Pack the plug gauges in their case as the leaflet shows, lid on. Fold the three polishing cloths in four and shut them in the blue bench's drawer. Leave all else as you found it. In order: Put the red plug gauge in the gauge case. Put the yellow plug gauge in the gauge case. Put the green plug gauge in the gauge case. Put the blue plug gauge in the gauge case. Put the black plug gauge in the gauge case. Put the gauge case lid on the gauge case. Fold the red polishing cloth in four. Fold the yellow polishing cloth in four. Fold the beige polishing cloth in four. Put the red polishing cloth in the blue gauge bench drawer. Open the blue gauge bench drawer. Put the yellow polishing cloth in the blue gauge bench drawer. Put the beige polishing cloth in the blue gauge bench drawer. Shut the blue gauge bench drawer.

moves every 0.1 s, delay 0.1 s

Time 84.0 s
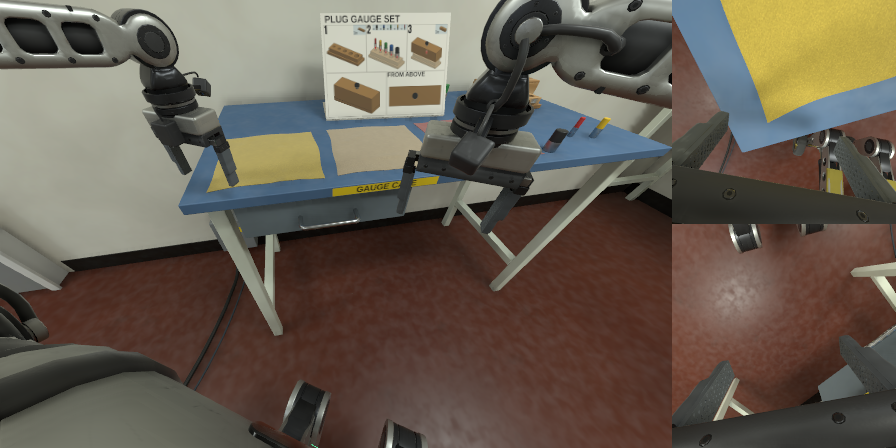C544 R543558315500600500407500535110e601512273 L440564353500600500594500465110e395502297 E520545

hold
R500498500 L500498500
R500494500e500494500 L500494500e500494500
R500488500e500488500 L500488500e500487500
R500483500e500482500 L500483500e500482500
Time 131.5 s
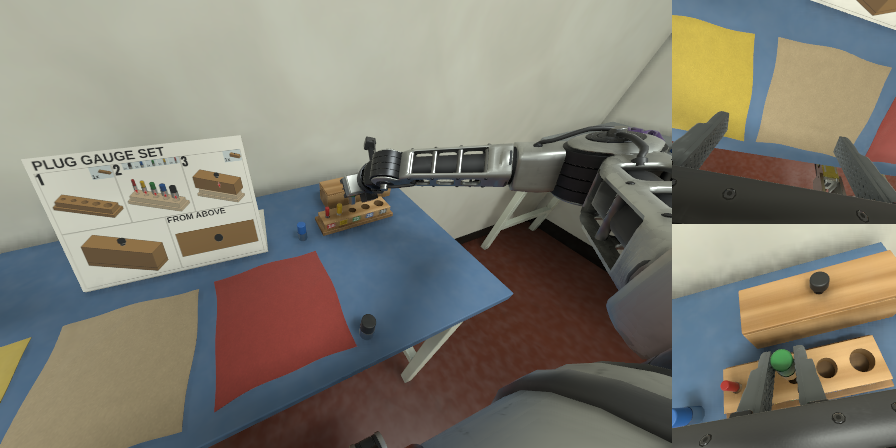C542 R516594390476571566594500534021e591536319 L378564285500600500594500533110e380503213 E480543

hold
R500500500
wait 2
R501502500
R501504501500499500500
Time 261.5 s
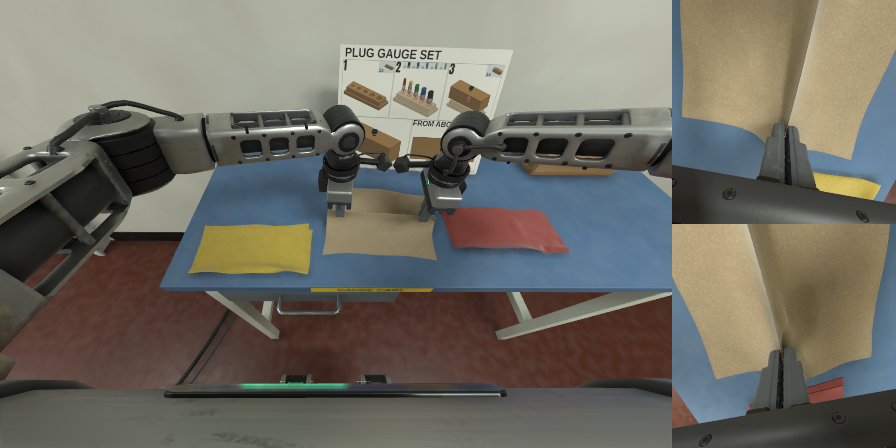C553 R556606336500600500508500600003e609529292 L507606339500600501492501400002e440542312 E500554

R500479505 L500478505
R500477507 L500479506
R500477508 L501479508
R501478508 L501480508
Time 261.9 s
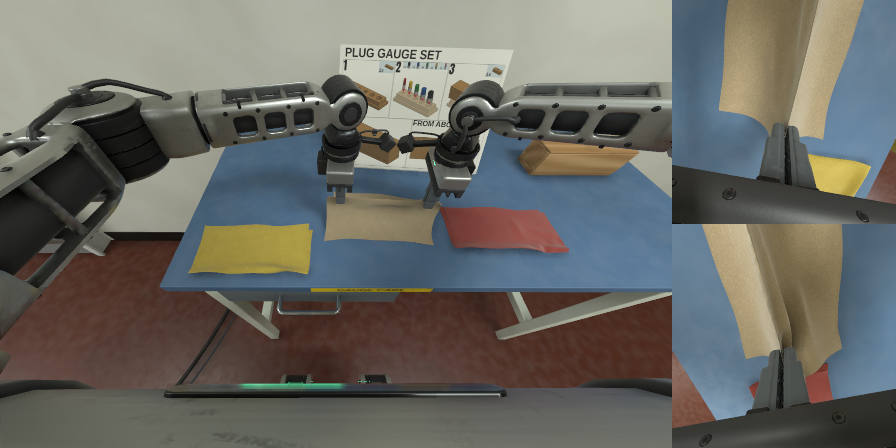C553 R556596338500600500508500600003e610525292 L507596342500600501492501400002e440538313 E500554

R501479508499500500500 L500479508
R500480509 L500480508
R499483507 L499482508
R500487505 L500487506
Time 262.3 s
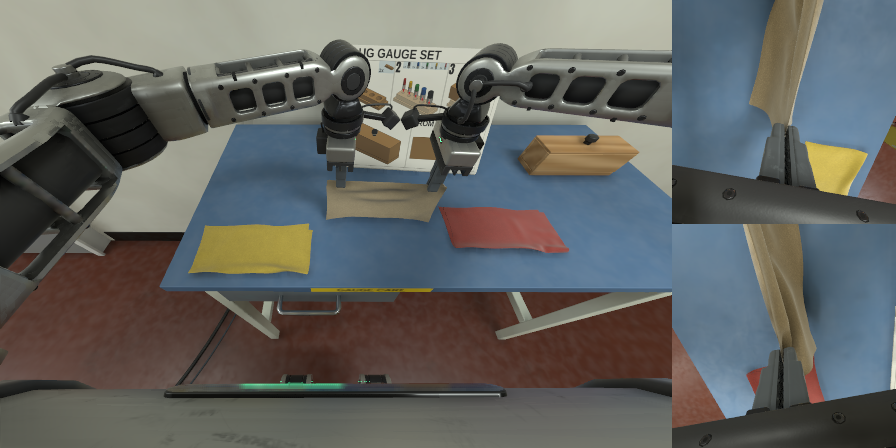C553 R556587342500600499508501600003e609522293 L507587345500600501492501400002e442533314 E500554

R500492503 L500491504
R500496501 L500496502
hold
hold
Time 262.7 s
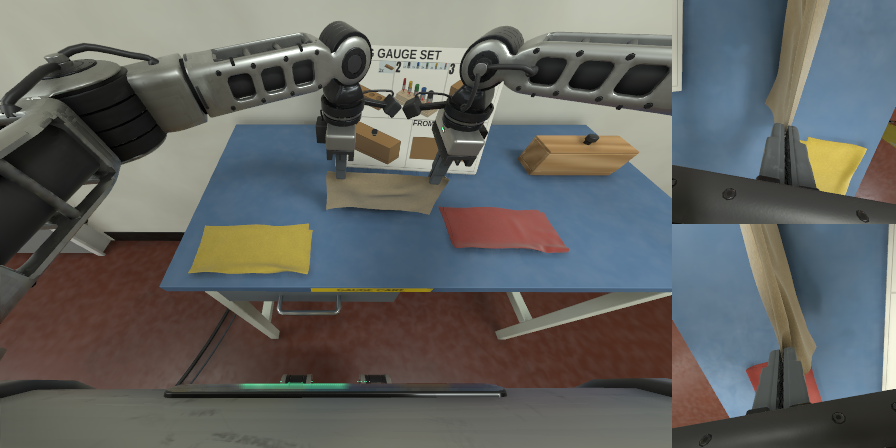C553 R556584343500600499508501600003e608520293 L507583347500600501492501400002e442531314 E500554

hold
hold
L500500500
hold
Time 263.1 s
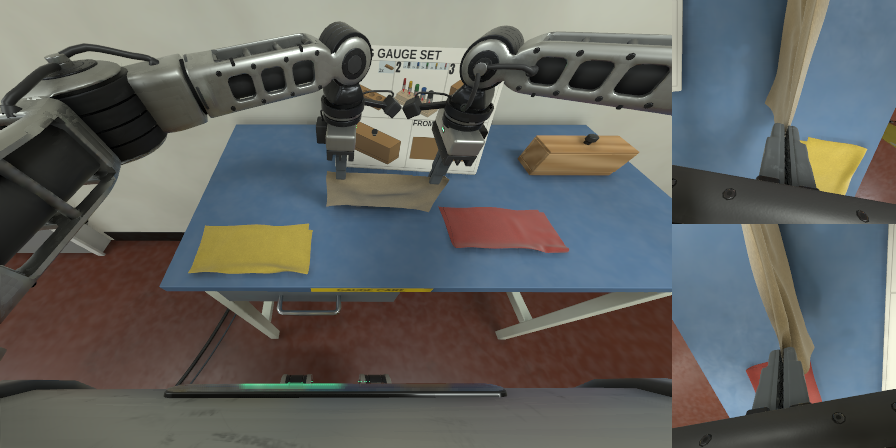C553 R556584343500600499508501600003e608520293 L507584347500600501492501400002e442531314 E500554

hold
R500502498501500500500 L500501497
R500503495502500500500 L500503494501500500500
R500505491503500500500 L500505491503500500500
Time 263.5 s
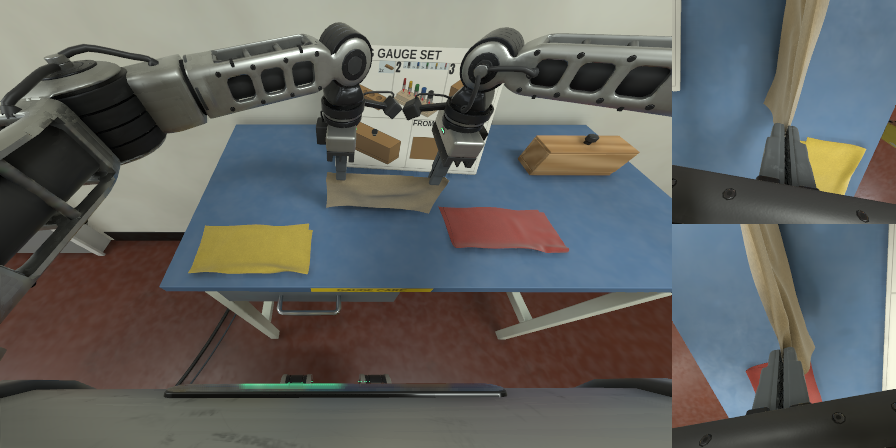C553 R556584342500600501508500600003e608520293 L507584346500600501492501400002e442531314 E500554

R500507488504501500500 L500507488504500500500e491501499
R500509486505501500500 L500508485504500500500e491501499
R500509485505500500500e509500491 L500509484504500500500e490502499
R500510484504500500500 L500510484504500500500
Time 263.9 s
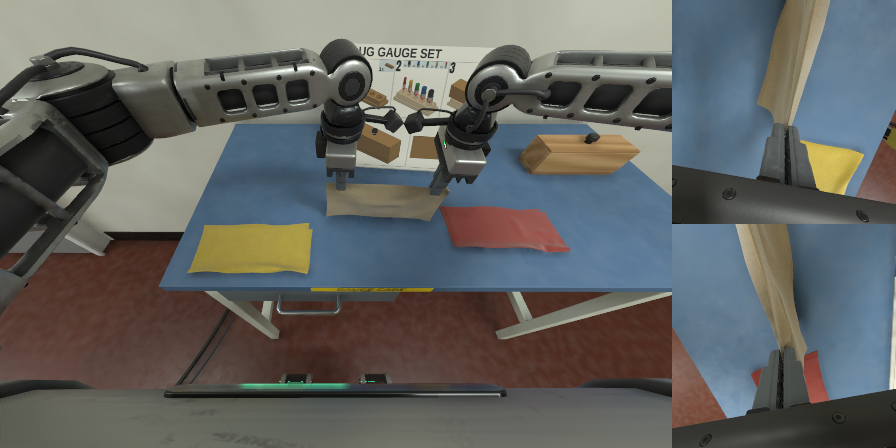C553 R556587337500600507508493599003e612521290 L507586340500600507492507401002e439531313 E500554

R500511485504500500500 L499511485504500500500
R500512485504500500500 L500511486503500500500
R500511486504500500500 L500512486503500500500
R501512486503500500500 L500512486504500500500
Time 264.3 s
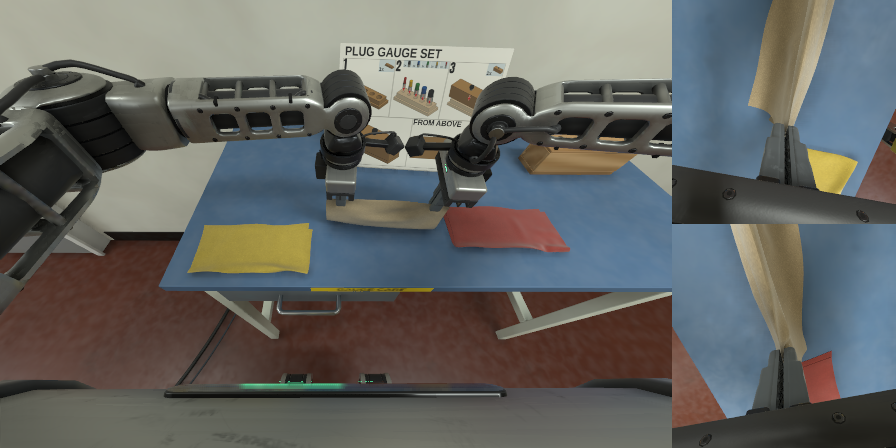C553 R556591331500599513508487599003e616522286 L507591334500599512492512401002e436533313 E500554

R500512487503500500500 L500511486504501500500
R500512487504500500500 L500511486503501500500
R500512486504500500500 L499512486503500500500
R500512485504500500500 L499513486503500500500
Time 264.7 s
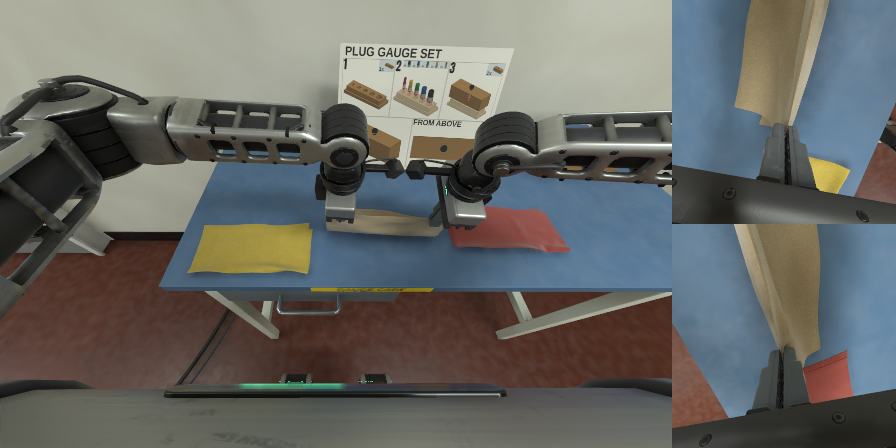C553 R556597324500598519508481598003e618525283 L507596327501598519492519402002e435536312 E500554

R500512485504500500500 L500513486504500500500
R500512486503500500500 L500513486504500500500
R500511486503500500500 L501512486503500500500
R500512486504500500500 L500512486503500500500
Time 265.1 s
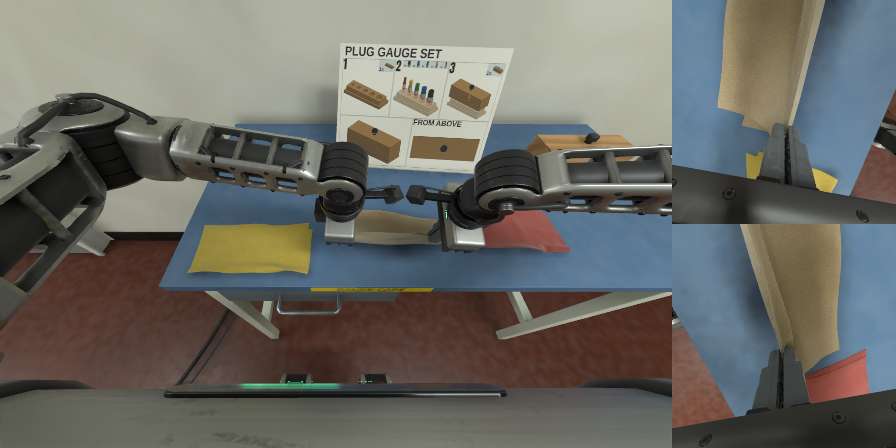C553 R556602318500597524508476597003e620528280 L506602322501597524492524403002e434539312 E500554

R500513486504500500500 L500511486504500500500
R500513486503500500500 L500511486504500500500
R500512486503500500500 L500511487503500500500
R500511487504500500500e500506499 L499511487503500500500e505505499
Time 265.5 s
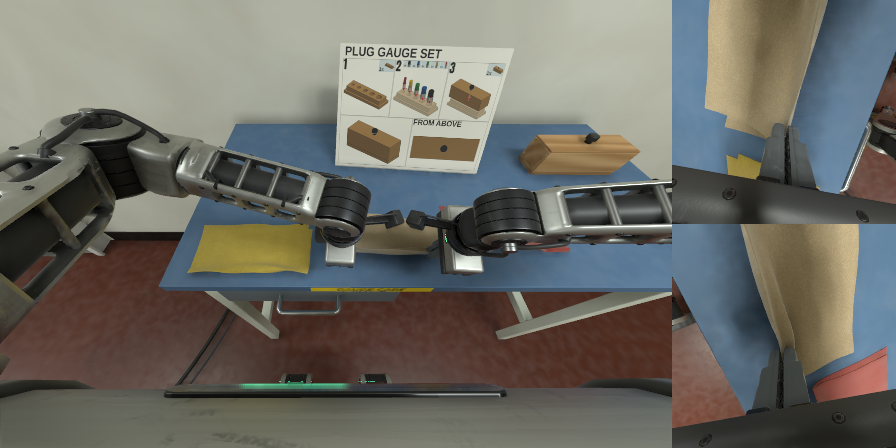C553 R556608311500595530508470595003e621532278 L506607315501595530492530405002e436543311 E500554

R500510488504500499500 L500510487503500500500e506504500
R500508491 L500508490502500500500
R500505494501500500500 L500506494
R500503497 L500503498501500500500
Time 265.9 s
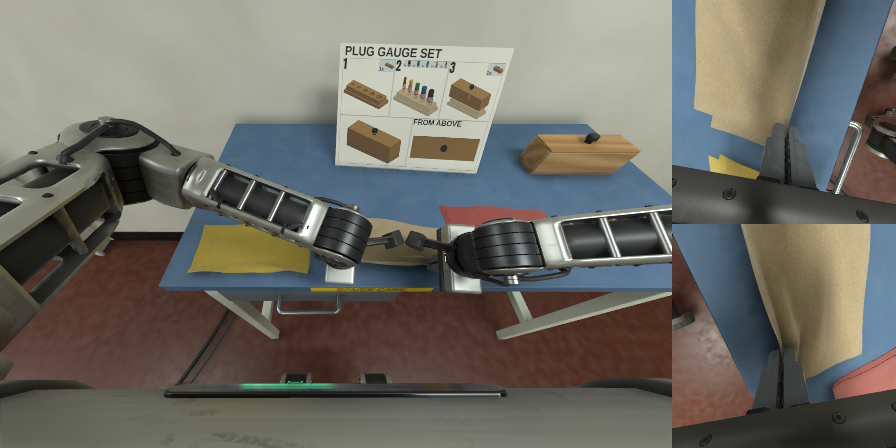C553 R556612306501594534508466594003e621534277 L506611310501594533492533406002e437545311 E500554

L500501499
hold
hold
R500499501500500500515 L500500500500500500508
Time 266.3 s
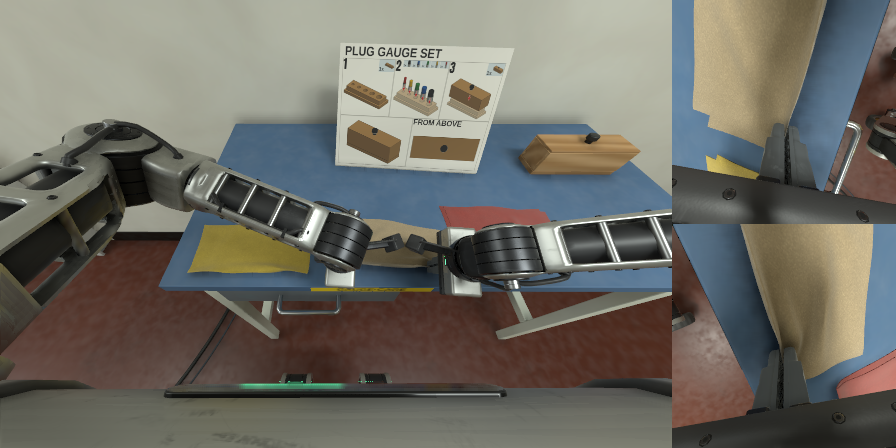C553 R556612306501594534508466594003e622535277 L506612310501594534492534406002e438546311 E500554

R500499501500500500507
L500499500
hold
R500499500500500500511 L500499500500500500510
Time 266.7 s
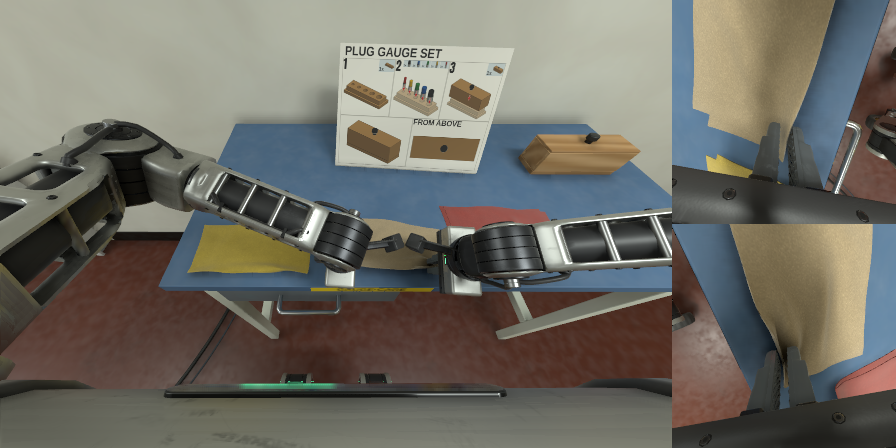C553 R556612306501594534508466594009e622535277 L506612310501594534492534406010e438546311 E500554

R500498500 L500499500
R500497499500500500519 L500497500500500500508
R500494499 L500494500
R500491500 L500491501
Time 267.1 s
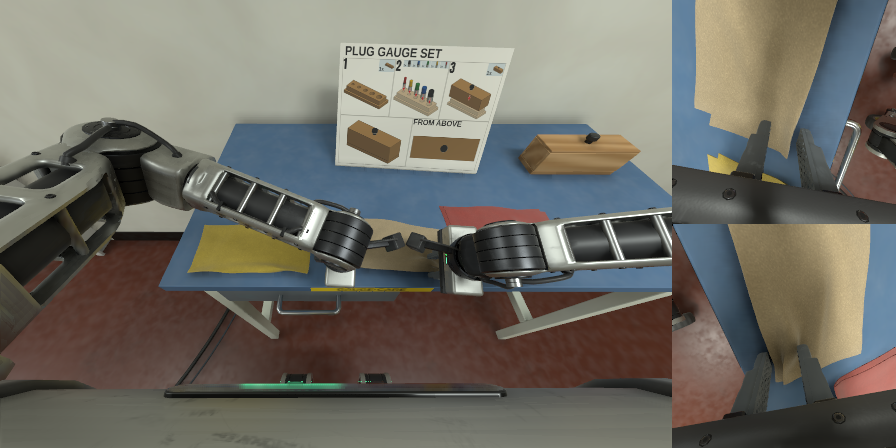C553 R556611306501594534508466594028e622534277 L506611309501594534492534406028e438545311 E500554

R500487500 L500487501
R501483500 L500485501
R501480501495497499500 L500487500499499500500
R502478503490495498505 L500490501499498500500
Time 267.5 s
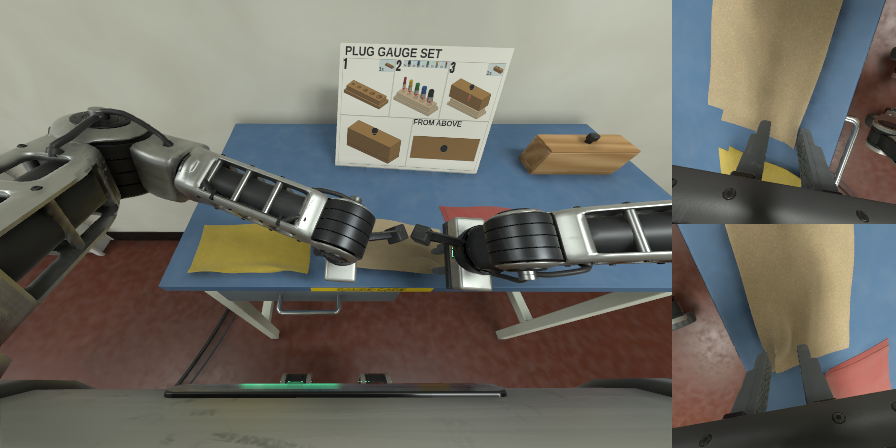C553 R556605306501594533507467594028e623532275 L506605310501594534492534406028e437543312 E500554

R507484506492502500500 L500492501499498500500
R512492507496510502500 L500492501498497499500
R516497508498514502500 L500493500498497499500
R516499509498516502503 L499494501498498500500
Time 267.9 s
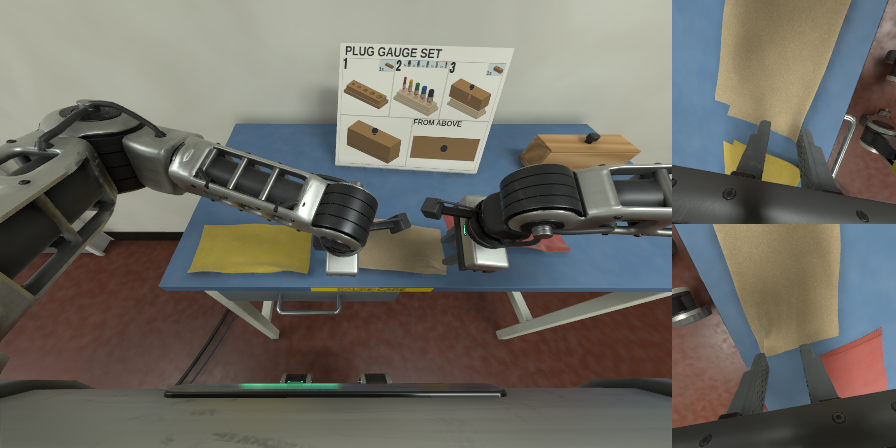C553 R560599308502597523514477596033e624527273 L506601310501595532496532405028e437541312 E500554

R517500510498516502500 L497494501499498500500
R517501510498516502503 L496494500
R517501510498516502500e503496494 L495494499499499500500e498498499
R518500509498515501500 L495495500499500500504e493495500
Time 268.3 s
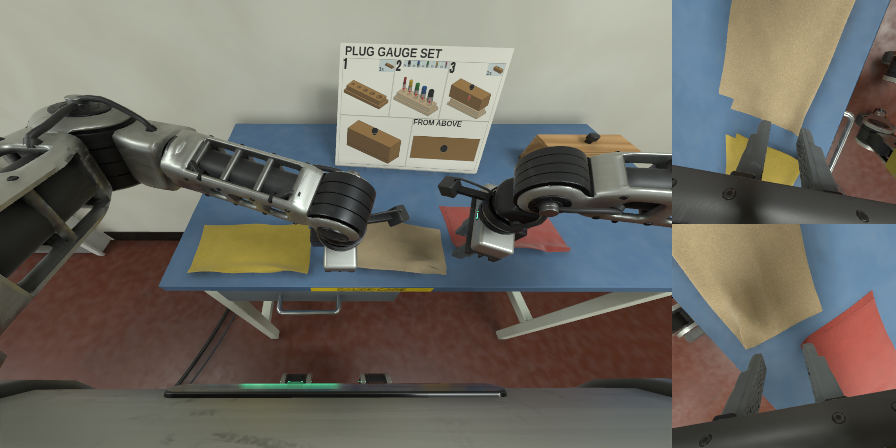C553 R566599312504598520535480591039e626527268 L505599310500595530498530405028e436540312 E500554

R518500509498515501500 L494496499
R517501509498516502505 L493497498500500500500
R517501509499516502500 L492497498
R517500509499515502503 L492497498
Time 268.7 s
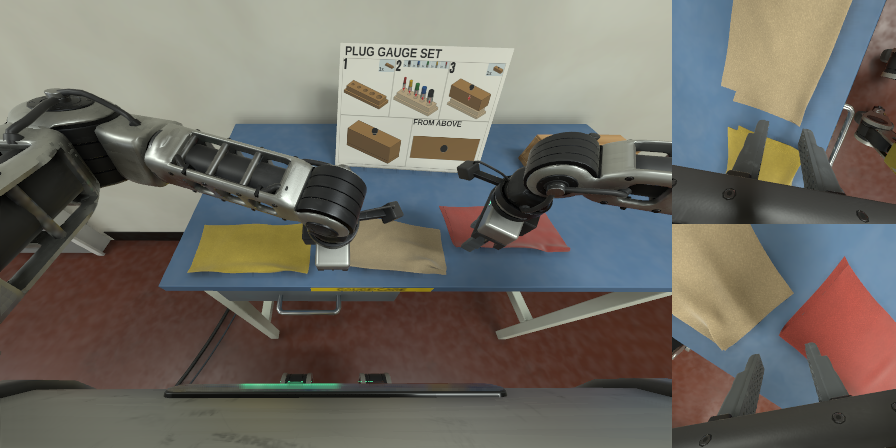C553 R575599316505599515559485579044e628527266 L502597310500595530499530405032e433538312 E500554

R517499508498515502500 L493497498
R518500508498515502503 L493497499
R517501509498515502500 L492497499
R516500509498515502503 L492497498
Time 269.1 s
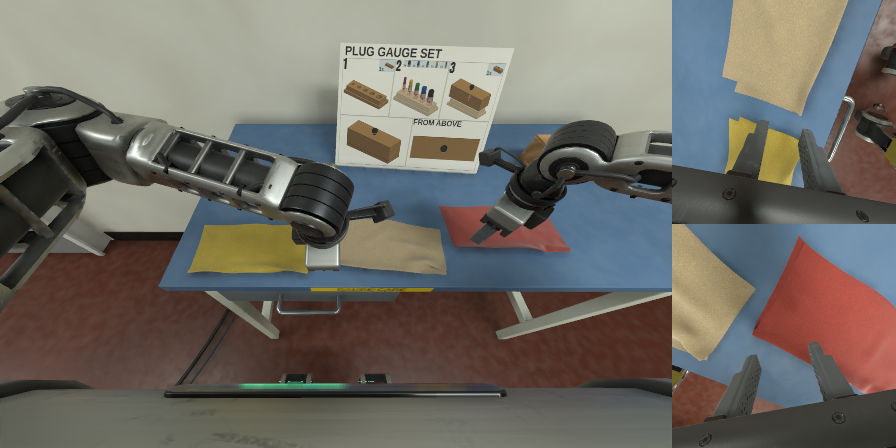C553 R583599320505599511577489563050e628527263 L499595309500595530499530405032e429537311 E500554

R516499508498516501500 L493497498
R517499508498516501500 L493497499500500500504
R517500509499515502500 L493497499
R517501509499515502505 L492497498
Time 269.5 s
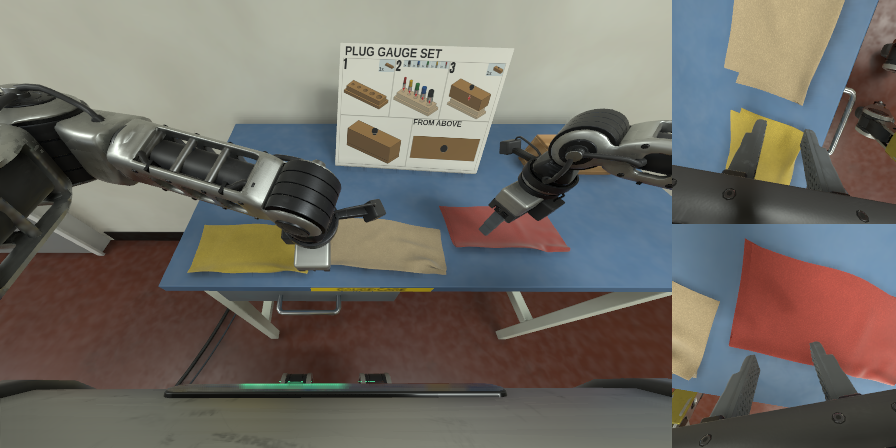C553 R591599324505600507590493543053e629527263 L495594308500595530499530405036e426536310 E500554

R517500510498515502500 L492497498
R516500510498515502503 L493498498
R516501510498516502500 L493498498
R516501509498516501500 L493497498
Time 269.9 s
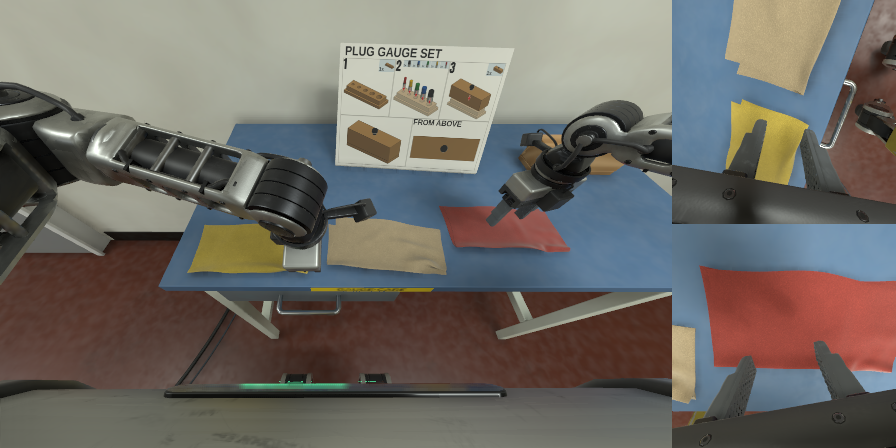C553 R598599328502600504598497521061e629527263 L492593307500595530499530405036e423536309 E500554

R515500509498514501500 L493497498
R513499508499513502504 L493497498
R510499506499510501500 L495498498
R507500504499506500500e500497503 L496499499
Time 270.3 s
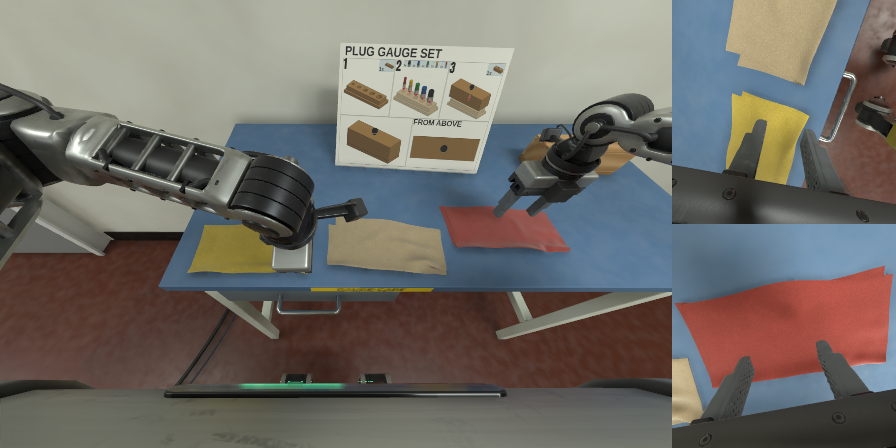C553 R604599332500600501600500499065e628527265 L489591307500595530499530405036e419535308 E500554

R504501502500503500500e500497502
hold
hold
hold
R500513500
